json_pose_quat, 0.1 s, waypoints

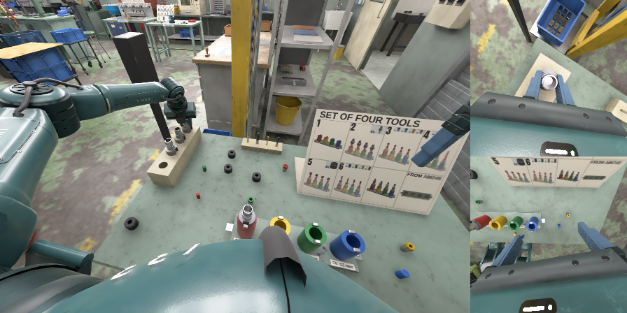R 389 -325 1100, 0 0 -100, 26 -97 0, 110. L 661 354 894, 41 15 -90, 33 -94 -1, 27. Base. Head 12 46. Camera 108 17 1314, 68 14 -72, 21 -98 0
{"right": {"position": [0.389, -0.325, 1.100], "rotation": [0.000, -0.992, -0.129, 0.001], "gripper": 0.110}, "left": {"position": [0.661, 0.354, 0.894], "rotation": [0.041, -0.961, -0.162, -0.219], "gripper": 0.027}, "base": [0.000, 0.000, 0.000], "head": [0.208, 0.801]}

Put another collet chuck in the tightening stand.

{"right": {"position": [0.389, -0.325, 1.099]}, "left": {"position": [0.661, 0.354, 0.924], "rotation": [0.036, -0.961, -0.162, -0.220], "gripper": 0.018}, "base": [0.000, 0.000, -0.001], "head": [0.190, 0.789]}
